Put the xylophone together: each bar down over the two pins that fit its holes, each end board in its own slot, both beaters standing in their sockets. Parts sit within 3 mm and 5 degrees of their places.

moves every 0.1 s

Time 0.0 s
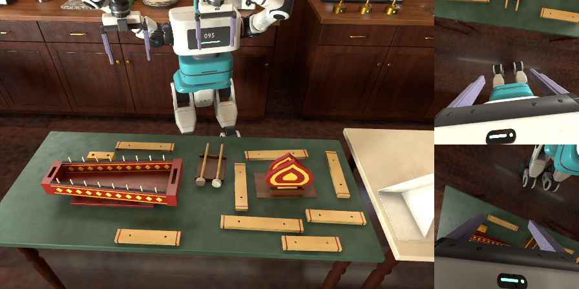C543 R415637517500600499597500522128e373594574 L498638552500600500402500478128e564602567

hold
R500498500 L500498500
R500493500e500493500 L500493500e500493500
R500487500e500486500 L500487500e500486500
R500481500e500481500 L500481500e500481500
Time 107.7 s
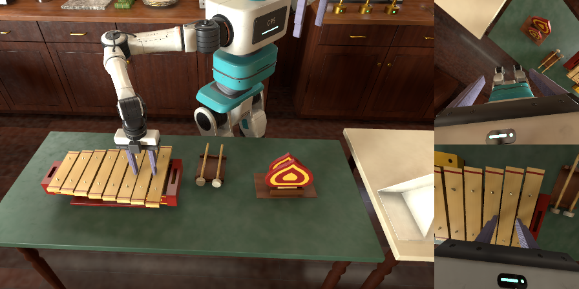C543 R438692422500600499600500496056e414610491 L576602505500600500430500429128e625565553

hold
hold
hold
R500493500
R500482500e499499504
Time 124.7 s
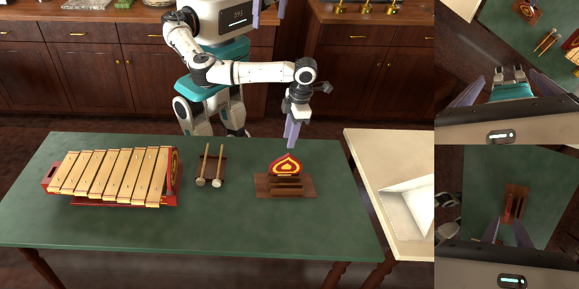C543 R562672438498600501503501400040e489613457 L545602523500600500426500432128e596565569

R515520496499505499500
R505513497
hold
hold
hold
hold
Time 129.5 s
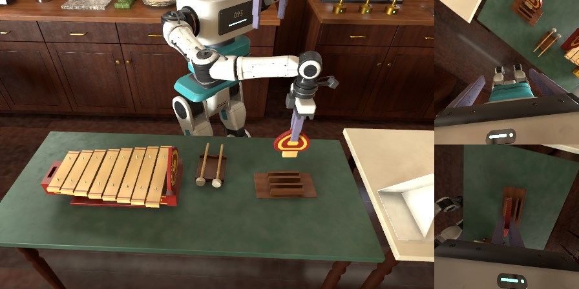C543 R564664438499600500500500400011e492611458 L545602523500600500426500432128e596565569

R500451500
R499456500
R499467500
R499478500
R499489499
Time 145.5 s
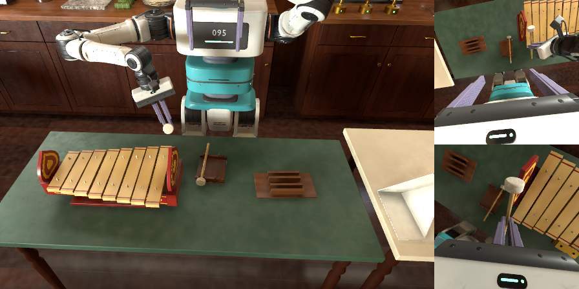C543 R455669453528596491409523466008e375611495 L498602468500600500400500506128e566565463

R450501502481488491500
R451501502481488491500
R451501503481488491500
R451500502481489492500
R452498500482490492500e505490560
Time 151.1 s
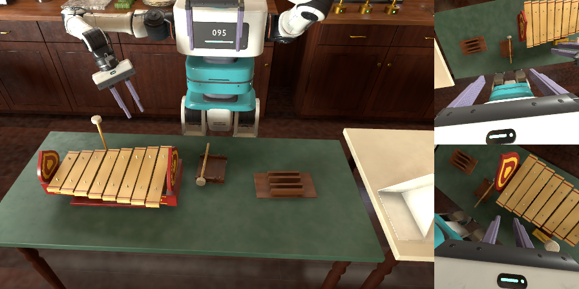C543 R431661461532594486412524459037e364606536 L498602468500600500400500506128e566565463

R551528495519512508497e513538405
R552528495519512509500e527529406
R552527494519512510500e540527412
R553528494519512509500e549525423
R552529493519512509500
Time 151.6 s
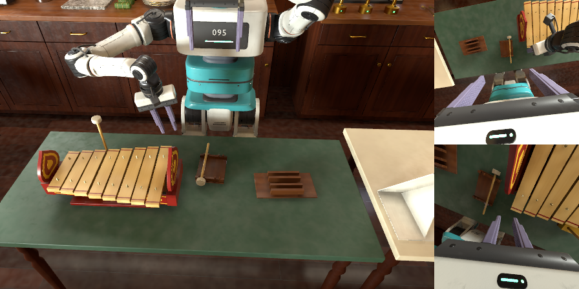C543 R456675458516598513403518486034e381623488 L498602468500600500400500506128e566565463

R551529493519512509500
R552529493519511509500
R550531494518510508505
R545532495515510506500
R532529497509507504500
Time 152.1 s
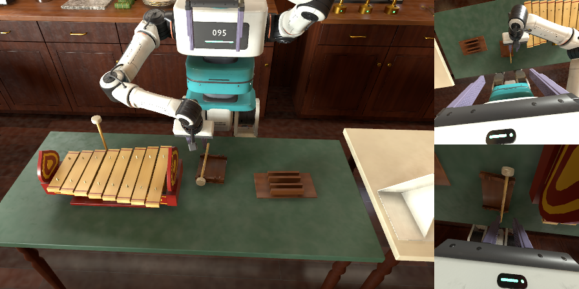C543 R484693455505588546401500511037e415633466 L498602468500600500400500506128e566565463

R517525499504503501500
R507515500501501500497
R502506500
hold
hold
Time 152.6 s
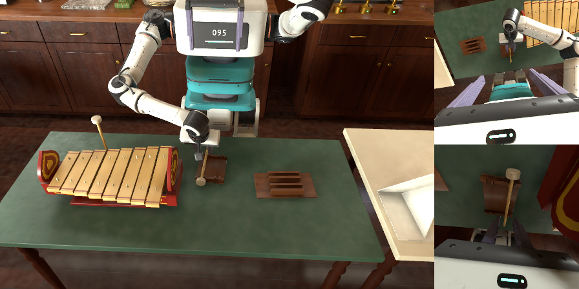C543 R487699455505588548401499512036e421637465 L498602468500600500400500506128e566565463

hold
hold
hold
R501510501500500499500
R502521503
R502529504
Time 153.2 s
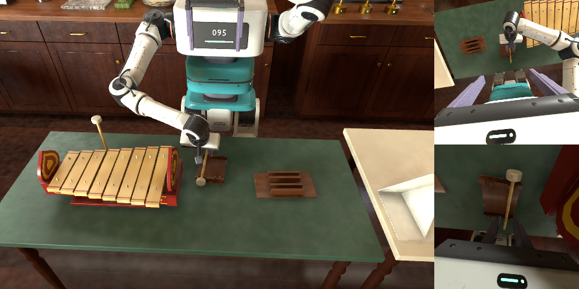C543 R488704456506587548401500512036e421639466 L498602468500600500400500506128e566565463

R501531503
R500526502
R500518501
R500510501
hold
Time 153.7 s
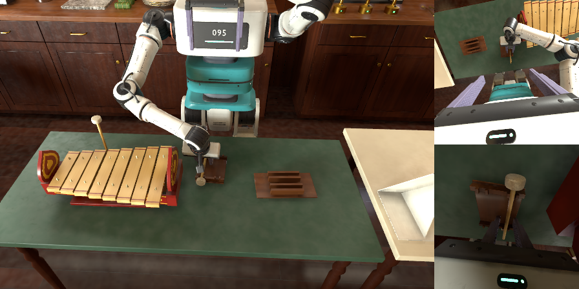C543 R488715457506587548401500512036e423643467 L498602468500600500400500506128e566565463

hold
R500499499499500500464
hold
R500500500500500500500
hold
hold
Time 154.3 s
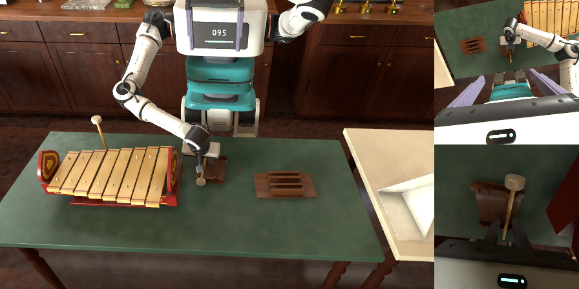C543 R488715457506588548401500512022e423643467 L498602468500600500400500506128e566565463

hold
hold
hold
R500498500
R500488499
R500478498
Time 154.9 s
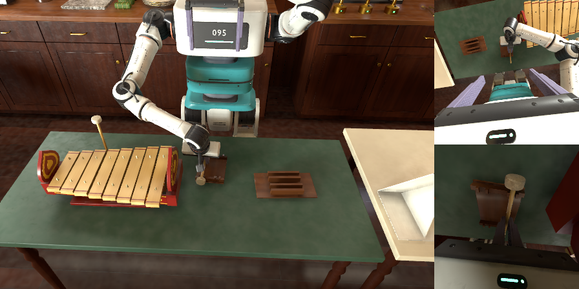C543 R488713456506588548401500512008e422642467 L498602468500600500400500506128e566565463

R499474498
R499476499
R500485500
hold
R500500500
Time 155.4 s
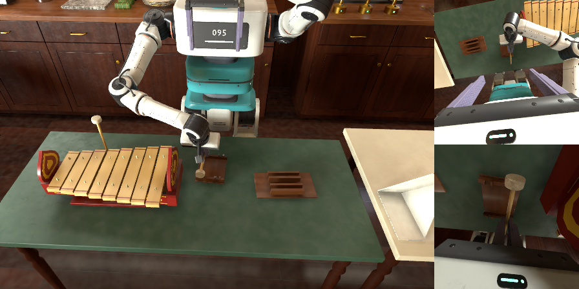C543 R488703456506588547401500512008e421639466 L498602468500600500400500506128e566565463

hold
R500498500
R500489499
R500476499
R499461499e494476493
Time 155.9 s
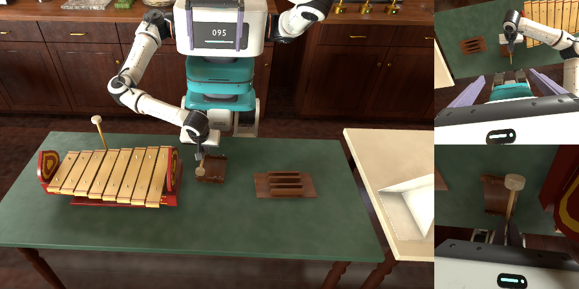C543 R488700456506588547401500512008e420636465 L498602468500600500400500506128e566565463

R497449500499499499500e489465492
R489444501496497498500e481458495
R480446503494496497500e471462503
R468452503490494495500
R457460502487491493500
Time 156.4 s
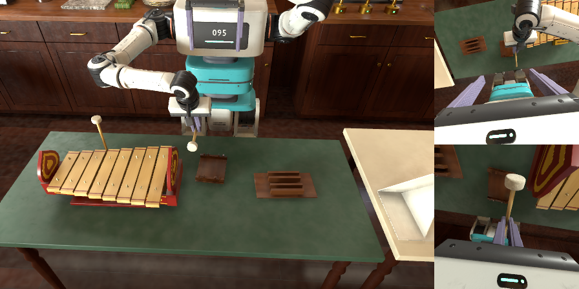C543 R479670456508592537400506506008e407617465 L498602468500600500400500506128e566565463

R448472503484489492500
R442482504482489492500
R440485504481489491500
R440485504481488491500
R442485505481488492500
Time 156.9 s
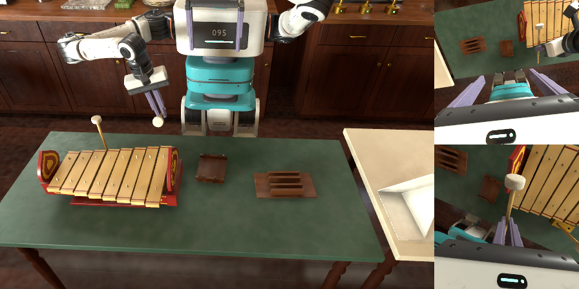C543 R448658458520598506404521480008e375612495 L498602468500600500400500506128e566565463

R443485506481488492500
R444485505481488492500
R445484504481489491500
R445483502481489491500
R444483502481488492500
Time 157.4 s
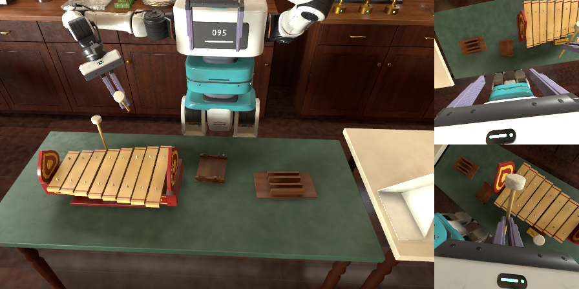C543 R421650460536591480414524455008e365604545 L498602468500600500400500506128e566565463

R444483503481488492500e512494551
R444483503480489492500
R445484505480488492500
R447486508481488492500
R450491507481488492500
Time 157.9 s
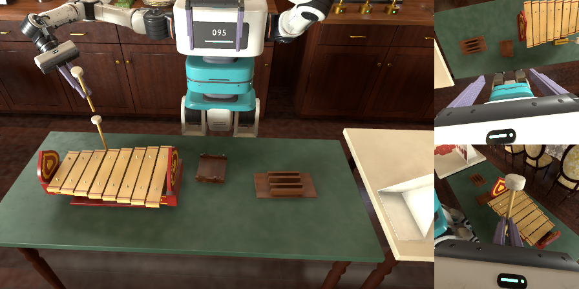C543 R391641462557572460431516430008e370603562 L498602468500600500400500506128e566565463

R454501506481489492500
R465519502484490493500
R479536498488492495500
R497551492493495498500
R510559488497498500500
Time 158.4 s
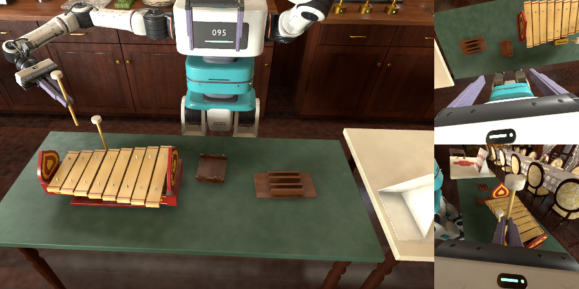C543 R372649463573549453445502416008e367607553 L498602468500600500400500506128e566565463

R515557487
R515550489
R512538492
R509525495
R505512498
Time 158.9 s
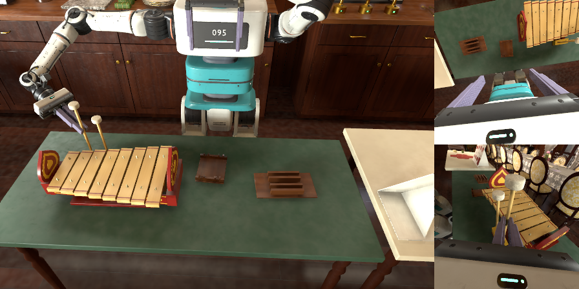C543 R379676457574549453446501416008e365609544 L498602468500600500400500506128e566565463

R501504500
hold
R500500500
R501501500
R501506501499500499500
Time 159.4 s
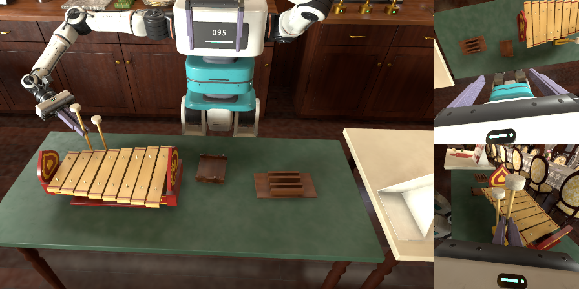C543 R380678457574549453446500416008e365609544 L498602468500600500400500506128e566565463

R500511501
R500514501
R500512501
R499508501
hold
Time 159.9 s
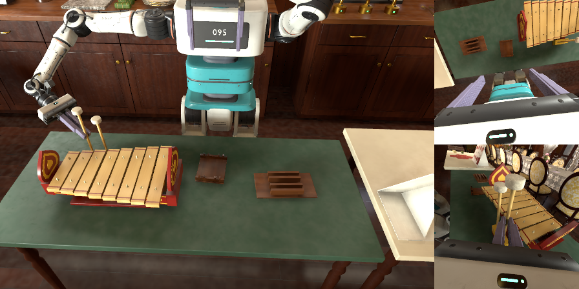C543 R380682458575546452446500416008e365610541 L498602468500600500400500506128e566565463

hold
R500502500
R500498500
R500494501
R499491501
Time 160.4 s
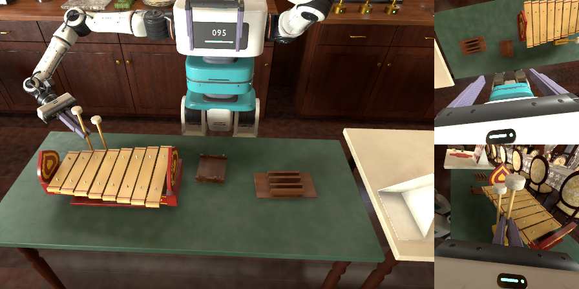C543 R380680458574548453446500416008e365609543 L498602468500600500400500506128e566565463

R499494501
R500498500500499499500
hold
hold
R502504499
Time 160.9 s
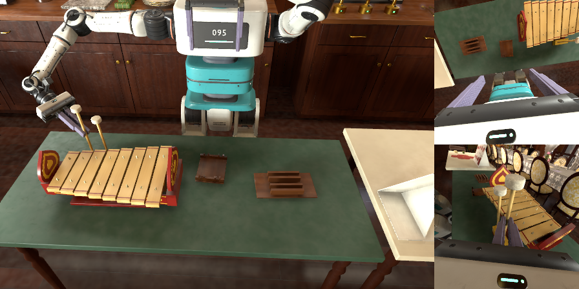C543 R380679458575547453447501415008e365609543 L498602468500600500400500506128e566565463

R503508497500500501500
R502510497
R500510499
hold
R500508500
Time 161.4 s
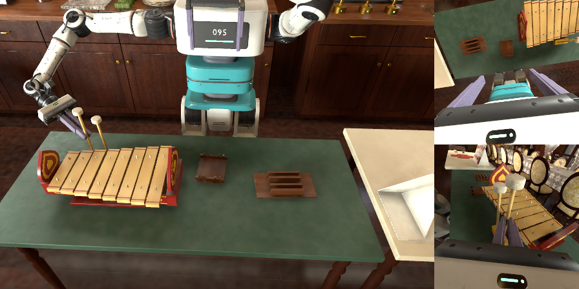C543 R380682457575547453447500415008e365610540 L498602468500600500400500506128e566565463

hold
hold
R499503500
R499498500
R499494500
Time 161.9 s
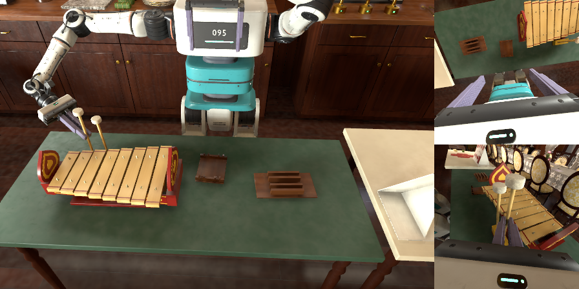C543 R380681457574548454447501415008e365609541 L498602467500600500400500506128e566565463

R500491500
hold
R500498500
hold
hold
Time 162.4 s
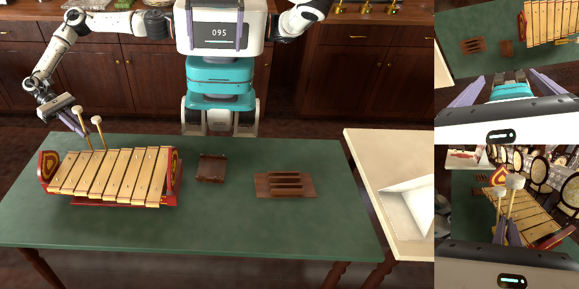C543 R380679457574548453447500415008e365609543 L498602468500600500400500506128e566565463

R500504500500501500500
R500508500
R500509500
R500508500
R501505500
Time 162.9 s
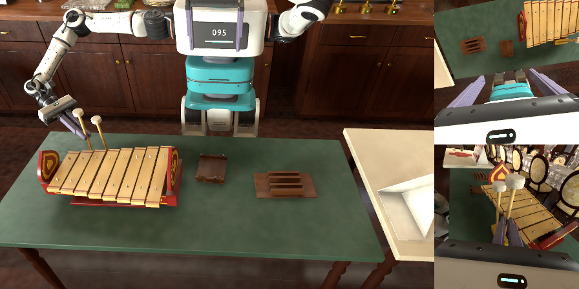C543 R380683457574548453446500416008e365609541 L498602468500600500400500506128e566565463

hold
hold
hold
R502507500500500499500
R502514500
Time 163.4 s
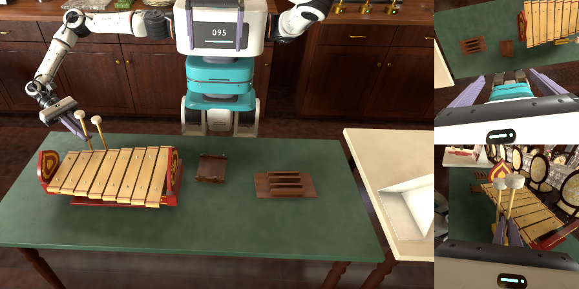C543 R381685457574548453446500416008e365610540 L498602468500600500400500506128e566565463

R501518500
R500517500500500500524
R500510500
hold
R500502499
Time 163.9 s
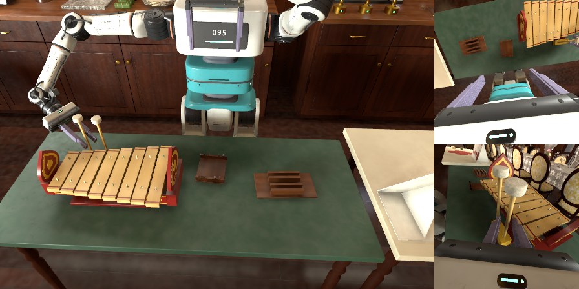C543 R381691457574548453446500416032e364611536 L498602468500600500400500506128e566565463

R498499502
R490494508
R480487514
R471473518
R466460520e502497518
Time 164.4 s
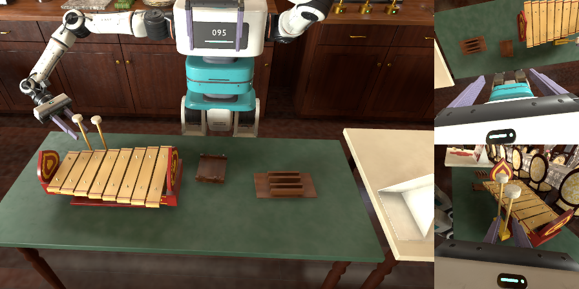C543 R373684462574548453446500416032e365610540 L498602468500600500400500506128e566565463

R466453520e502498518
R471452518e502498514
R479461515e502498509
R487475511e501499504
R494488505500500499500e500500501
